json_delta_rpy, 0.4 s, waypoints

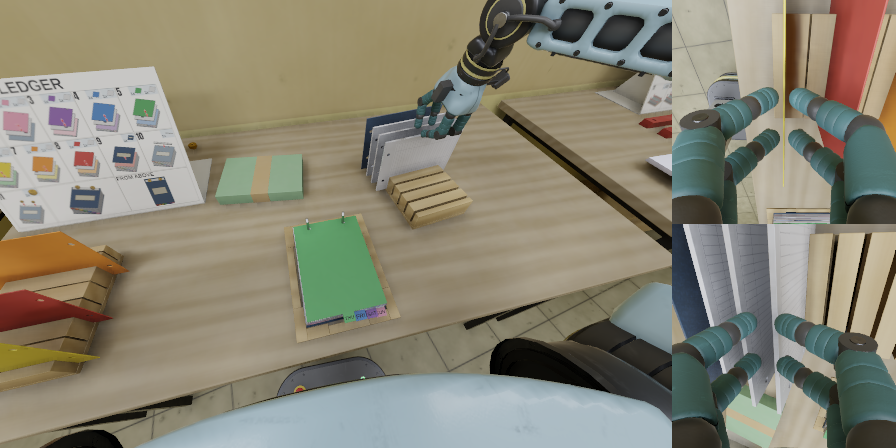R 541 -302 169, 31 5 -95, -94 -15 -32, 12, tips 18 -27 131, 19 1 127, -19 2 127, -19 -27 131. L 233 478 179, -1 0 -100, 100 4 -1, 7, tips 18 11 131, 19 -12 131, -19 -11 131, -19 11 131. Base. Camera 124 -12 446, 59 -11 -80, -18 -98 0

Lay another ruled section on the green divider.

{"right": {"position": {"x": -1.3, "y": -1.9, "z": -29.4}, "thumb": {"thumb_x": 0.0, "thumb_y": 0.1, "thumb_z": 0.0}, "middle": {"middle_x": 0.0, "middle_y": -0.4, "middle_z": -0.4}, "ring": {"ring_x": 0.0, "ring_y": -0.1, "ring_z": -0.1}}, "left": {"position": {"x": 0.1, "y": -0.1, "z": 0.0}, "thumb": {"thumb_x": 0.0, "thumb_y": 0.5, "thumb_z": -0.3}, "index": {"index_x": 0.0, "index_y": -0.3, "index_z": 0.1}, "middle": {"middle_x": 0.0, "middle_y": -0.3, "middle_z": 0.1}, "ring": {"ring_x": 0.0, "ring_y": 0.3, "ring_z": 0.1}}, "base": {"forward": -0.1, "left": 0.0, "turn_left": 0.0}}
